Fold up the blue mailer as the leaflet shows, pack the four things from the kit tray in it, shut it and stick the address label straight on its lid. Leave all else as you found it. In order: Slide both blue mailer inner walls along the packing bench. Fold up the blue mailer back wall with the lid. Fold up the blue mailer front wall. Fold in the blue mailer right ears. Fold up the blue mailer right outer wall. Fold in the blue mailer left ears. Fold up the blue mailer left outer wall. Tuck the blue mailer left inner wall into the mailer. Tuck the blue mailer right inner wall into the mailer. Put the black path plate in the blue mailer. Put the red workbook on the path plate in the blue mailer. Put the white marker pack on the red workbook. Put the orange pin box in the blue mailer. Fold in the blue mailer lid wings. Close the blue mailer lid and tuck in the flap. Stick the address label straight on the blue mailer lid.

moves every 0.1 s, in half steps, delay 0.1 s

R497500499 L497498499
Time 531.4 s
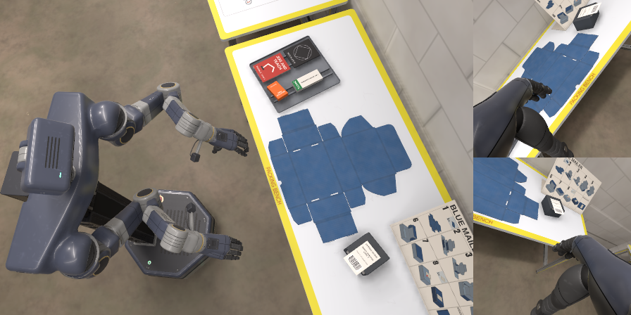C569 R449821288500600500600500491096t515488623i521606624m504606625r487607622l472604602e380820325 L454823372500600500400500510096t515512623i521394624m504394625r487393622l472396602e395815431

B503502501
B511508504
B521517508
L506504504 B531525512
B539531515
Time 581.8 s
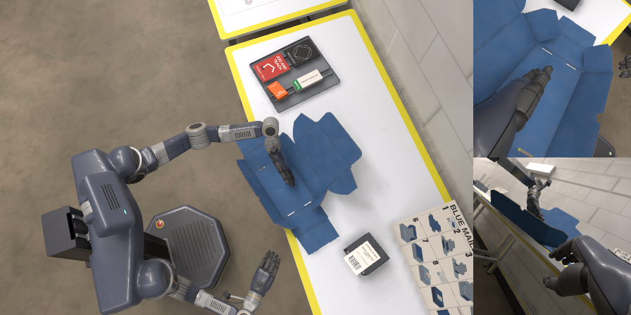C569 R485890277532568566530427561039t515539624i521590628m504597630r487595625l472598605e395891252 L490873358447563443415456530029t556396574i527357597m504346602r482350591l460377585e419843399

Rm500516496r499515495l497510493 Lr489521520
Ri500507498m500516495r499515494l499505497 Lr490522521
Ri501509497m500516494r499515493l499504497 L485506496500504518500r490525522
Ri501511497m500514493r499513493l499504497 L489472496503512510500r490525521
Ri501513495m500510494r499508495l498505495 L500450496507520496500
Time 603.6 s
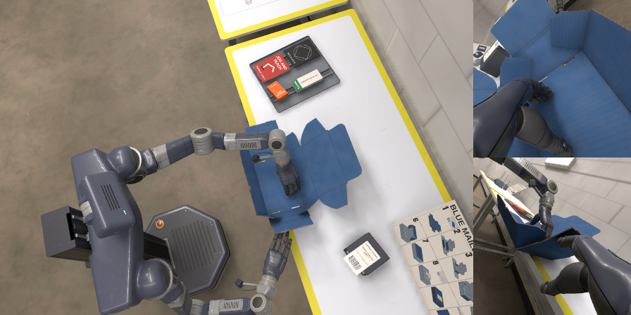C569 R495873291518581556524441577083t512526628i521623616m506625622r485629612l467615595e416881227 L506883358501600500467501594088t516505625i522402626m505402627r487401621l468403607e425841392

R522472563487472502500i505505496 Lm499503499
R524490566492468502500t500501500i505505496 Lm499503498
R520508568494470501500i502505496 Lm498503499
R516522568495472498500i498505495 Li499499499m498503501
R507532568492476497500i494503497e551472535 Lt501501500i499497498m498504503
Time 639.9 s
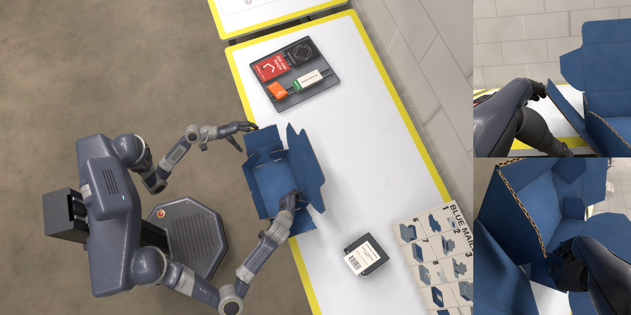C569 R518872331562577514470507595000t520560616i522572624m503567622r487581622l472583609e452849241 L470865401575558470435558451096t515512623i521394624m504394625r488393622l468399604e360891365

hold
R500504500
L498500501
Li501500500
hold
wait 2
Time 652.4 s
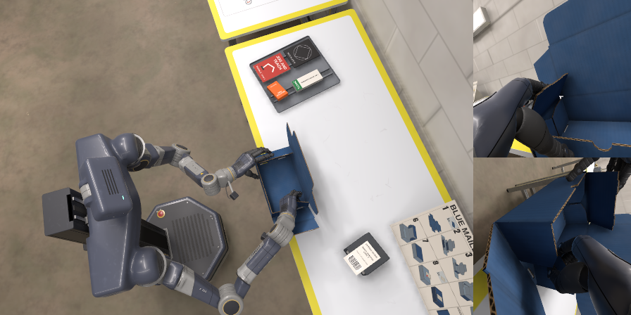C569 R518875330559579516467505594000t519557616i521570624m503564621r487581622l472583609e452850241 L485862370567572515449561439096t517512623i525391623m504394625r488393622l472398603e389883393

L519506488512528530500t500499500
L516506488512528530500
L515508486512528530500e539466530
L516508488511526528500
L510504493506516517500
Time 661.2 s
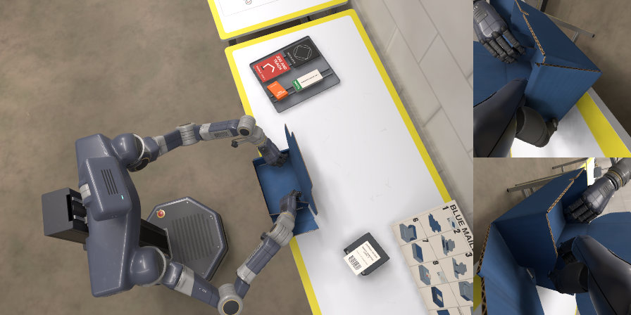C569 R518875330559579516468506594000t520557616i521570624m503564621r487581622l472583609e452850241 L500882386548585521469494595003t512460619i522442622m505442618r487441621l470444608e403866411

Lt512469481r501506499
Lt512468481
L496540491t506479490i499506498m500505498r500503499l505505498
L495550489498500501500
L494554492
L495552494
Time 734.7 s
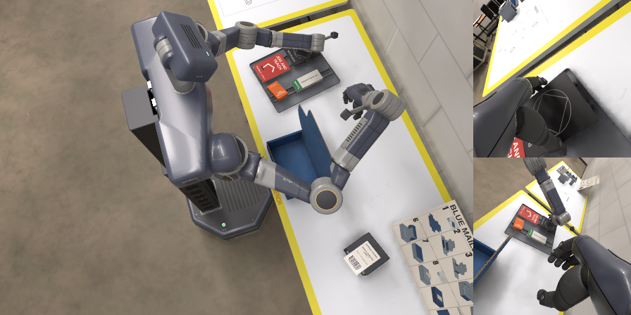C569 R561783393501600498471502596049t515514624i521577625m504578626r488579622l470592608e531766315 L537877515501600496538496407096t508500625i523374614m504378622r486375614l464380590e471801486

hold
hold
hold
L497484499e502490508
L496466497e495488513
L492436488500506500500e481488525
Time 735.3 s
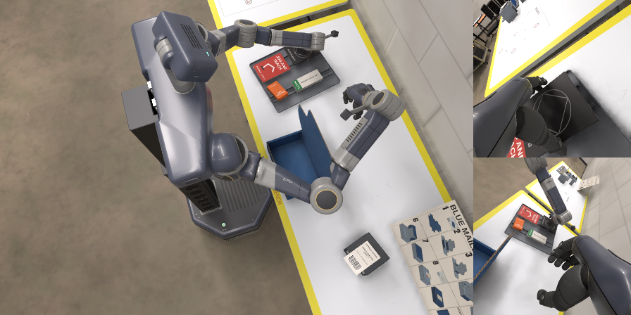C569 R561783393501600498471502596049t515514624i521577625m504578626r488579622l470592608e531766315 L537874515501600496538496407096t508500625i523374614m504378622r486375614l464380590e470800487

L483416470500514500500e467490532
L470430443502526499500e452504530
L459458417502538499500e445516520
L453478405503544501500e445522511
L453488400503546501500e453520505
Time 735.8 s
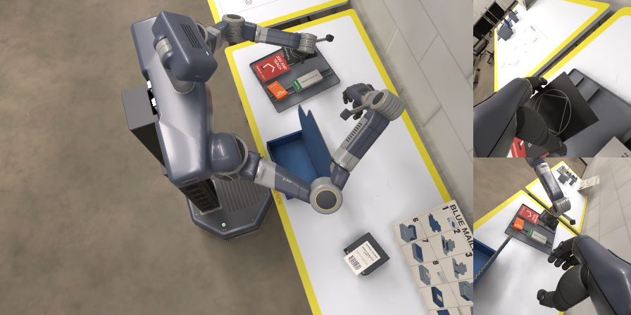C569 R561783393501600498471502596049t515514624i521577625m504578626r488579622l470592608e531766315 L530858500502600498515497401096t508500625i523374614m504378622r486375614l464380590e459801495

L452494399501548502500e460516504
L453496400501548502500e468510502
L451494401501548502500e475506503
L451492401501548502500e483500506
L453492405501552502500e491494509
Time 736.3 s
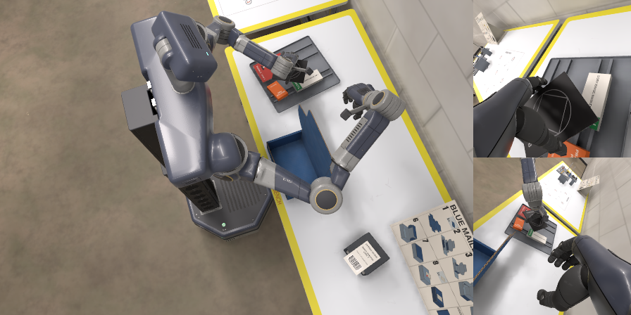C569 R561783393501600498470502596049t515514624i521577625m504578626r488579622l470592608e531766315 L515856470500600500464500407096t508500625i523374614m504378622r486375614l464380590e447805497

L455492408499554503500e495488512
L456492415498556501500e500484513
L458492418498556501500e507480514
L458492420497556504500e515478513
R497498499 L460490419497556504500e523480506
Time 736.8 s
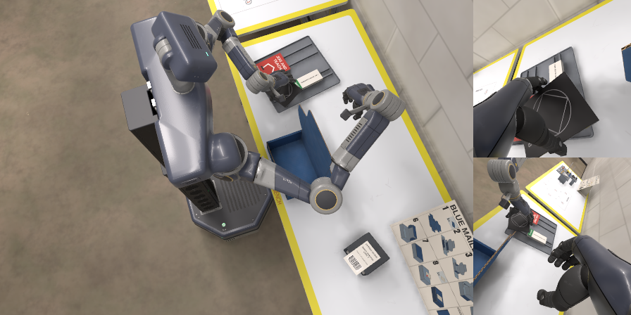C569 R561783393501600498471502596049t515514624i521577625m504578626r488579622l470592608e531766315 L503854446498600499421498439096t508500625i523374614m504378622r486375614l464380590e448800500

L464490413499554503500e534490497
L471492405498550501500e547502482
L490496398496538502500e558522456
L509498395498524501500
L522500395
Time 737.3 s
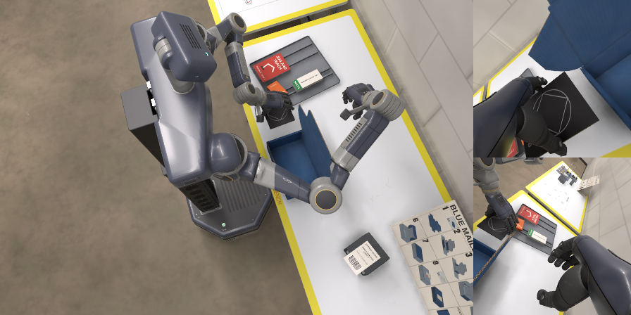C569 R561783393501600498471503596049t515514624i521577625m504578625r488579622l470592608e531766315 L498853422497600499404496474096t508500625i523374614m504378622r486375614l464380590e458801495

L532504397500502500500e553548400
L535504398e553534400
L533502399e550522402
L533502399e548508403
L535504398e547496405
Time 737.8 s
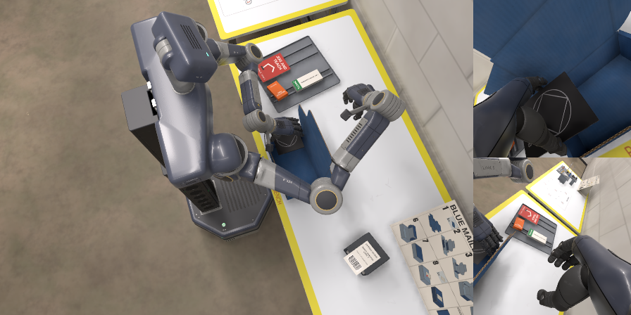C569 R561783393501600498471502596049t515514624i521577625m504578626r488579622l470592608e531766315 L507854394496600500403496476096t508500625i523374614m504378622r486375614l464380590e473812467

L535502400e545486406
L534500405e538480414
L520498441e522484449
hold
hold
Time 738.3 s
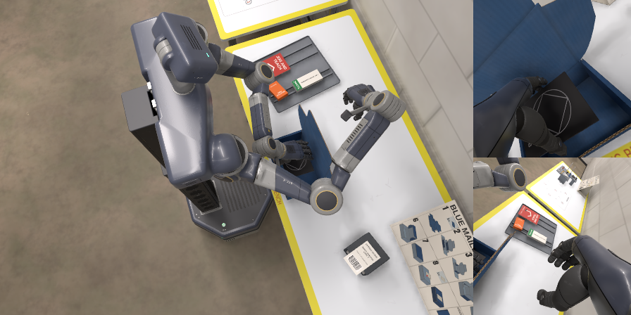C569 R561783392501600498471502596049t515514624i521577625m504578626r488579622l470592608e531766315 L514855371496600500403496476096t508500625i523374614m504378622r486375614l464380590e483809443

L500496504497500499500
hold
L500504500
L501530502
L501556502
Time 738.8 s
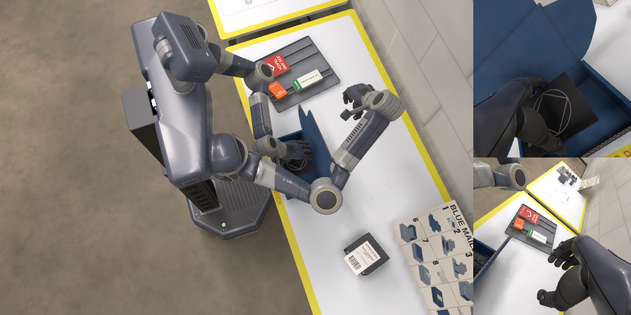C569 R561783393501600498470502596049t515514624i521577625m504578626r488579622l470592608e531766315 L514856372496600499403496476096t508500625i523374614m504378622r486375614l464380590e483809444

L501568502
L498570501e487512497
L496568502e489510496
L498564501e488512495
L498546501e490508494
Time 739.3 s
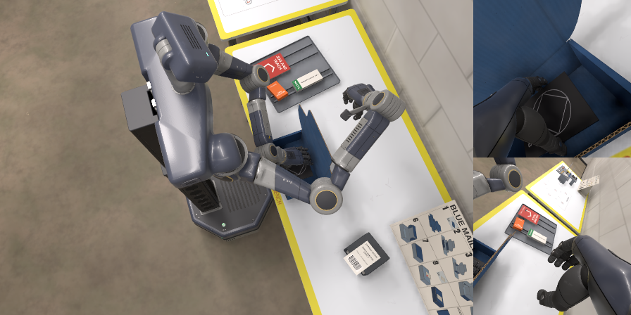C569 R561783393501600498471502596049t515514624i521577625m504578626r488579622l470592608e531766315 L515878372496600499403496476096t508500625i523374614m504378622r486375614l464380590e478814443

L498524501
L496516502
L496514502
L499508503
hold
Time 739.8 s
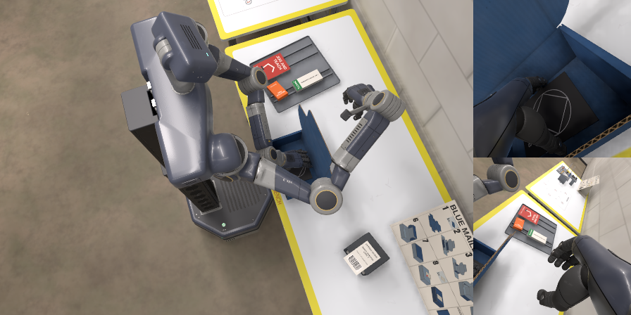C569 R561783393501600498471502596049t515514624i521577625m504578626r488579622l470592608e531766315 L515883372496600499403496476096t508500625i523374614m504378622r486375614l464380590e477815442

L498498501
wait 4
L499498503
hold
hold
hold
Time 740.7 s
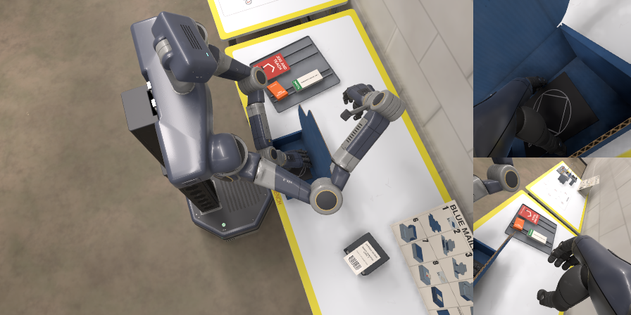C569 R561783393501600498471502596049t515514624i521577625m504578625r488579622l470592608e531766315 L515883372496600499403496476096t508500625i523374614m504378622r486375614l464380590e477815442

Lt504507499
Lt503510498
Lt504509498m500504502
Lt506501500m500503501
Lt506498501m500502501
Lt504498501m500502501
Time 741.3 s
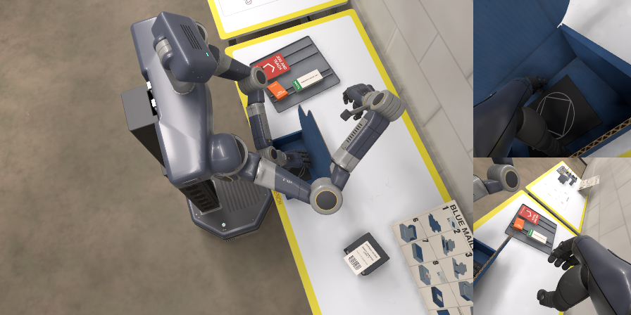C569 R561783393501600498471502596049t515514624i521577625m504578625r488579622l470592608e531766315 L515883372496600499403496476096t513509624i523374614m504382623r486375614l464380590e477815442

Lt502498501m500501501
Lm500500501
Lt500498501m500499500
Lt500498501m500499499
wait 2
L496446502t499504499l501502501
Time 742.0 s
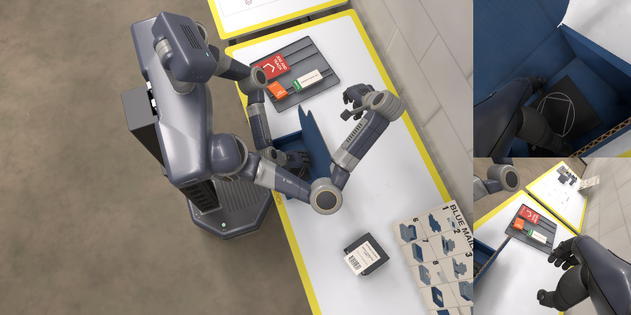C569 R561783393501600498471502596049t515514624i521577625m504578626r488579622l470592608e531766315 L515883372496600499403496476096t518504625i523374614m504381623r486375614l464380590e477815442

L495394503t499505499e523482515
L488380512t498506498l501501501e526478521
L479390530e515484531
L468424567t499503499e490498561
L461462602e465510591
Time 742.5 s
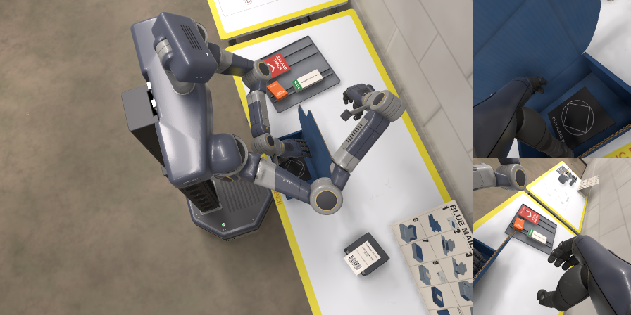C569 R561783392501600498471502596049t515514624i521577625m504578625r488579622l470592608e531766315 L512857377497600498403496476096t516511623i523374614m504381623r486375614l465382591e481812448

L457484617e448510608
L456492620e441498611
L455494618e438482615
L458494619e438462615
L460494618503494501500e436450610
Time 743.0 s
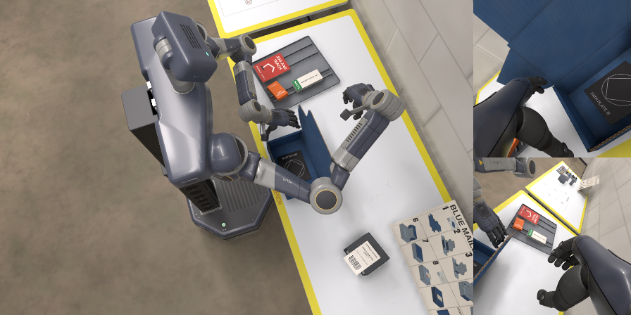C569 R561783393501600498471502596049t515514624i521577625m504578625r488579622l470592608e531766315 L502853408497600498403497476096t515512623i523374614m504381623r486375614l465382591e467812477

L464492618503482501500e431446596
L477488612503464501500e433464564
L494484601502446499500t500501500e442492531
L505482587502438499500e457514503
L510484575504436498500e471526487
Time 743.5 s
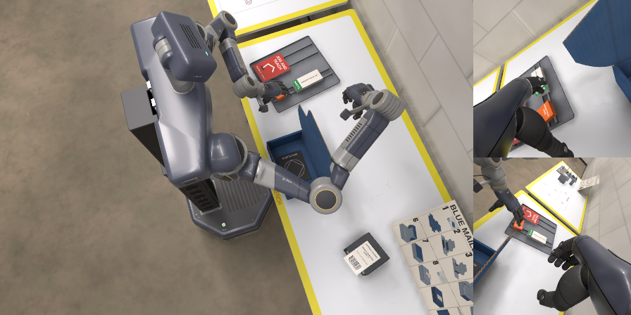C569 R561783393501600498471502596049t515514624i521577625m504578626r488579622l470592608e531766315 L497850439498600498415498447096t515512623i523374614m504381623r486375614l465382591e449802499

L510488571504434498500e479530479
L509492572502434499500e480528478
L505504578502436499500
L501518584500436500500
L499534592500436500500
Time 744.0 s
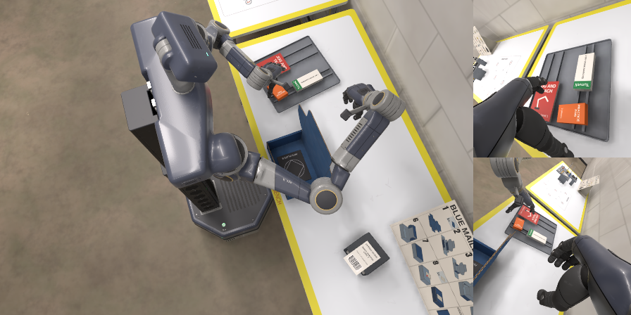C569 R561783393501600498471502596049t515514624i521577625m504578625r488579622l470592608e531766315 L500849460500600499463499407096t515513623i523374614m504381623r486375614l465382591e441809495

L495548598500436500500e465516488
L492554602497436499500e471514487
L492554602497438499500e480516483
L491554600498438501500e494516483
L490550594500442500500e506510486
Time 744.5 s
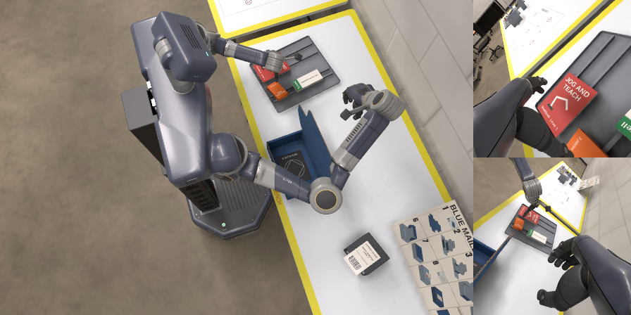C569 R561783393501600498471502596049t515514624i521577625m504578626r488579622l470592608e531766315 L499863488501600496524496403096t515513623i523374614m504381623r486375614l465382591e432814490

L493530555500464500500e508504494
L496508515
hold
hold
hold
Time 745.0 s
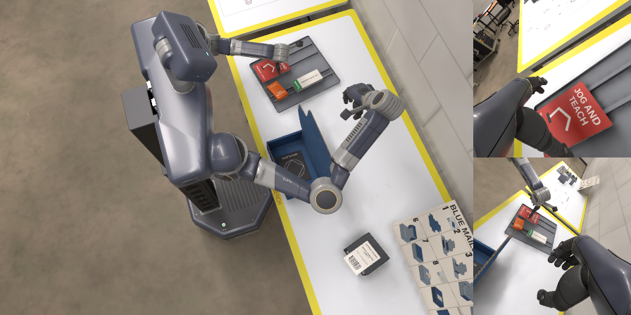C569 R561783393501600498471502596049t515514624i521577625m504578625r488579622l470592608e531766315 L498869498502600496545496411096t515513623i523374614m504381623r486375614l465382591e432815489

L500498500
hold
L499498498
hold
hold
hold
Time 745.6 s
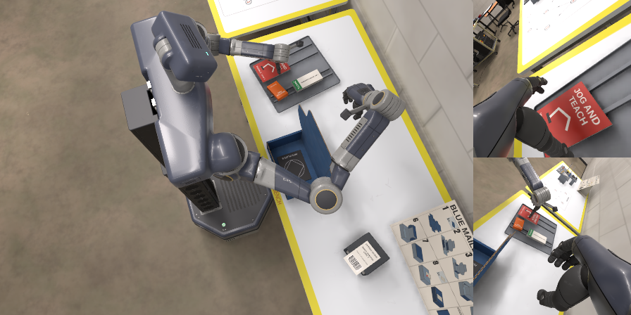C569 R561783393501600498471502596049t515514624i521577625m504578626r488579622l470592608e531766315 L498868498502600496545496411096t515513623i523374614m504381623r486375614l465382591e433815489

L501522502500506500500t500499500
L503542505500512500500
L501548506499512498500
L499546503499508498500t501500500
L498528501
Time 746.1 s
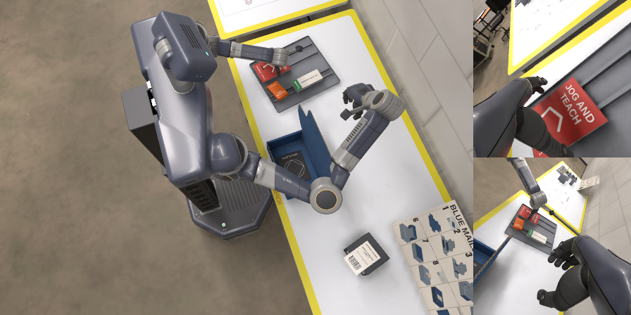C569 R561783393501600498471502596049t515514624i521577625m504578625r488579622l470592608e531766315 L499879499502600496537495407096t516512623i523374614m504381623r486375614l465382591e431817487

L499508498
L502498490
L505500484e514498502
L505508488
L502514495m500501501
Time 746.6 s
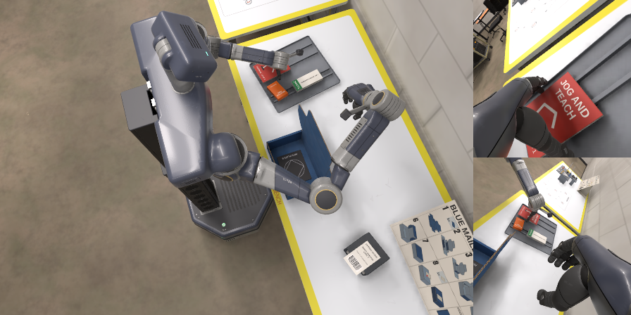C569 R561783393501600498471502596049t515514624i521577625m504578626r488579622l470592608e531766315 L500880497502600496537496407096t516512623i523374614m504381623r486375614l465382591e432817487

L499510498
Lm500502501
hold
Lm500501500
hold
Lt498501499
Lt496498500
Lt496491503
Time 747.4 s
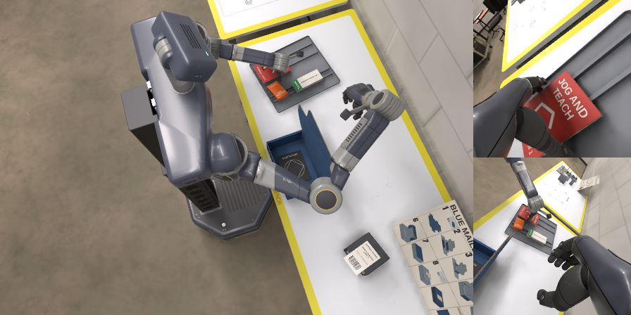C569 R561783393501600498471502596049t515514624i521577625m504578625r488579622l470592608e531766315 L500882496502600496537495407096t516512623i523374614m504382624r486375614l465382591e433817486

hold
Lt498491502
Lt497491502
Lt497491501
Lt500491502
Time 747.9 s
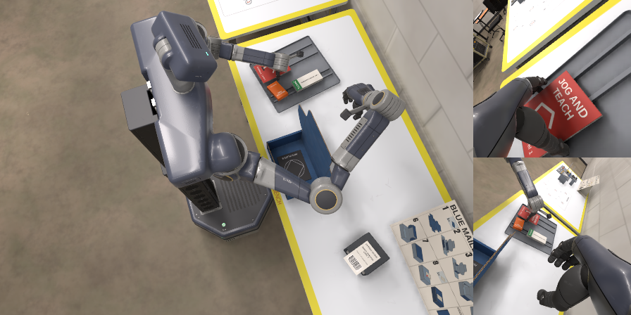C569 R561783393501600498471502596049t515514624i521577625m504578626r488579622l470592608e531766315 L500882496502600496537495407096t511501625i523374614m504382623r486375614l465382591e433817486

Lt502492501m500501500
Lt503492501m500503501
Lm500504501
Lt501494501
Lt501495501
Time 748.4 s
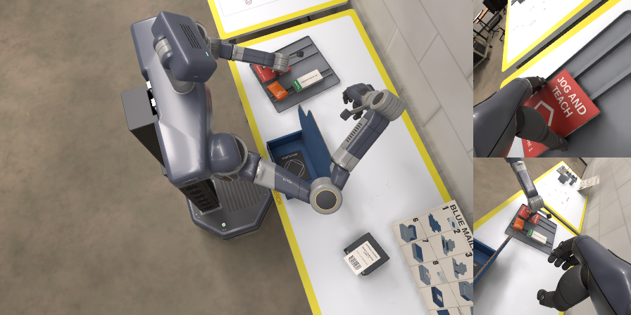C569 R561783393501600498471502596049t515514624i521577625m504578625r488579622l470592608e531766315 L500882496502600496537495407096t512495626i523374614m504378622r486375614l465382591e433817486

hold
L497498499
L497496499
hold
L497496499
L497494499
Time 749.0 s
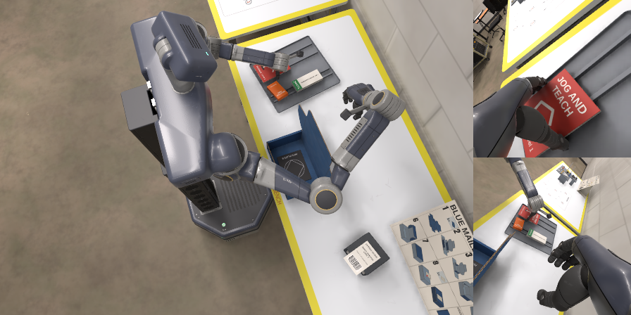C569 R561783393501600498471502596049t515514624i521577625m504578625r488579622l470592608e531766315 L500882496502600496537495407096t513495627i523374614m504378622r486375614l465382591e433817486

L499492498
L500480500
L498468501
L497476499
L497490499
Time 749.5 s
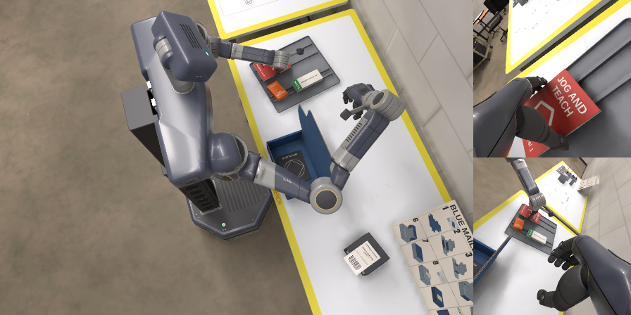C569 R561783393501600498471502596049t515514624i521577625m504578626r488579622l470592608e531766315 L500877497502600496537495407096t513495627i523374614m504378622r486375614l465382591e433817487

hold
hold
L497486499
L498468496502502499500
L499436489502506499500e504486518
